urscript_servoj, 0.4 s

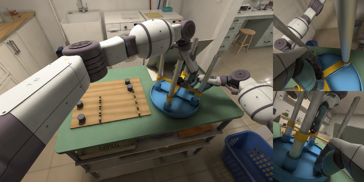R joints 65 43 -36 67 115 -69 -68, 796 -292 39, 3 46 -89, 40 81 43, 0, tips 20 55 151, 29 65 155, 6 61 152. L joints 105 4 -82 61 100 -83 -62, 756 -178 162, 9 23 -97, 47 85 25, 36, tips 22 -31 153, 30 -87 154, 6 -87 154. Torso joints 474. Base. Head 6 46. Camera 198 9 617, 69 7 -72, 10 -99 0
servoj([1.1289, 0.7497, -0.6209, 1.1665, 2.0001, -1.1978, -1.1890]) # right
rq_move(255) # right
set_thumb([0.020, 0.055, 0.151]) # right
set_index([0.029, 0.065, 0.155]) # right
set_middle([0.006, 0.061, 0.152]) # right
servoj([1.8329, 0.0636, -1.4278, 1.0634, 1.7410, -1.4529, -1.0866]) # left
rq_move(178) # left
set_thumb([0.022, -0.031, 0.153]) # left
set_index([0.030, -0.087, 0.154]) # left
set_middle([0.006, -0.087, 0.154]) # left
set_torso([0.474])
set_base([0.000, 0.000, 0.0000])
set_head([0.1007, 0.7988])

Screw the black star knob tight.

servoj([1.1256, 0.7430, -0.6250, 1.1539, 1.9969, -1.1981, -1.1961]) # right
set_thumb([0.026, 0.086, 0.136]) # right
set_index([0.029, 0.040, 0.142]) # right
set_middle([0.007, 0.053, 0.148]) # right
servoj([1.8475, -0.0154, -1.4508, 0.9338, 1.7922, -1.6179, -1.5408]) # left
rq_move(177) # left
set_thumb([0.022, -0.029, 0.153]) # left
set_index([0.031, -0.087, 0.154]) # left
set_middle([0.006, -0.087, 0.153]) # left
set_torso([0.476])
set_base([0.000, 0.000, 0.0001])
